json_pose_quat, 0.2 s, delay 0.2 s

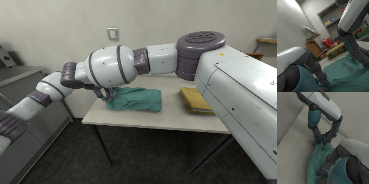R 710 223 68, 0 -20 -98, 96 -28 6, 0, tips 26 52 152, 30 73 154, 5 58 153. L 857 235 69, 1 -55 -84, -9 83 -55, 0, tips 23 -51 151, 32 -70 155, 6 -66 153. Base. Head 3 35. Camera 266 5 444, 82 4 -57, 5 -100 0
{"right": {"position": [0.710, 0.223, 0.068], "rotation": [0.081, 0.798, 0.594, -0.060], "gripper": 0.000, "thumb": [0.026, 0.052, 0.152], "index": [0.030, 0.073, 0.154], "middle": [0.005, 0.058, 0.153]}, "left": {"position": [0.857, 0.235, 0.069], "rotation": [0.008, 0.044, -0.957, 0.286], "gripper": 0.000, "thumb": [0.023, -0.051, 0.151], "index": [0.032, -0.070, 0.155], "middle": [0.006, -0.066, 0.153]}, "base": [0.000, 0.000, 0.000], "head": [0.052, 0.613]}

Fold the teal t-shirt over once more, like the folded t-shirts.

{"right": {"position": [0.710, 0.236, 0.053], "rotation": [0.102, 0.784, 0.607, -0.079], "thumb": [0.025, 0.078, 0.140], "index": [0.029, 0.055, 0.147], "middle": [0.006, 0.050, 0.148]}, "left": {"position": [0.857, 0.248, 0.054], "rotation": [0.010, 0.052, -0.947, 0.317], "thumb": [0.025, -0.076, 0.140], "index": [0.029, -0.049, 0.146], "middle": [0.006, -0.059, 0.149]}}
